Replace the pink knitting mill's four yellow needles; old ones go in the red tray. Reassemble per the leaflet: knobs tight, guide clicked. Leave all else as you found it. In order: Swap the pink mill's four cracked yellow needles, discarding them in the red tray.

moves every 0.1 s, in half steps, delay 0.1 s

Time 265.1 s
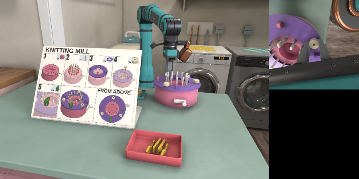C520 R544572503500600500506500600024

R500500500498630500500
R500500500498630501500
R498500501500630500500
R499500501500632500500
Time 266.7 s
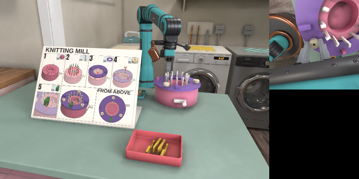C520 R544572504500600500474500404024

R500500500500630500500
R500500500500612500500
R500500500500588500500
R500500500500554500500
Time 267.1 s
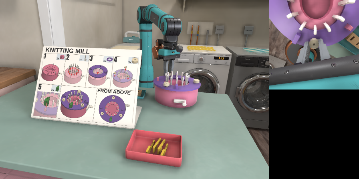C520 R544573504500600500414500449024

R500500500500526500515
R500500500500508500511
hold
hold
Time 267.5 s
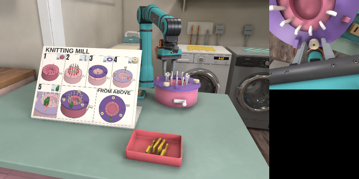C520 R544573503500600500407500464038

R499498504500498500500
R499496502500468500500
R499492502500424500500
R501492503500388500500
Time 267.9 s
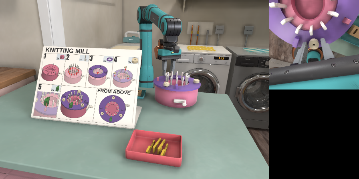C520 R544573503500600500411500454035

R501494503500374500500
R500496503500372500500
R499496503500372500500
R499498503500372500500
